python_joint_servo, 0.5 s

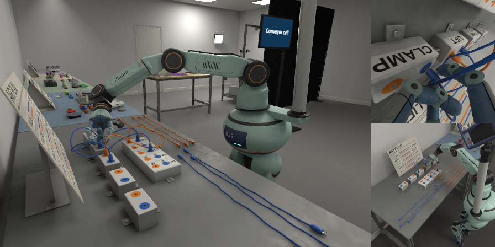R joints 26 70 46 60 78 -126, 663 -112 69, 29 77 -57, 12 56 82, 27, tips 0 29 102, 15 8 146, -16 9 146. Torso joints 286. Base. Camera 827 714 390, -53 -79 -30, -83 55 1
arm.servo_j([0.456, 1.215, 0.806, 1.049, 1.355, -2.192])
arm.gripper.move(0.027)
arm.move_thumb(0.000, 0.029, 0.102)
arm.move_index(0.015, 0.008, 0.146)
arm.move_middle(-0.016, 0.009, 0.146)
torso.move(0.286)
base.move(0.000, 0.000, 0.000)

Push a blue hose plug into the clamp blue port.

arm.servo_j([0.466, 1.189, 0.826, 1.040, 1.358, -2.182])
arm.gripper.move(0.026)
arm.move_index(0.016, 0.009, 0.146)
arm.move_middle(-0.015, 0.008, 0.146)
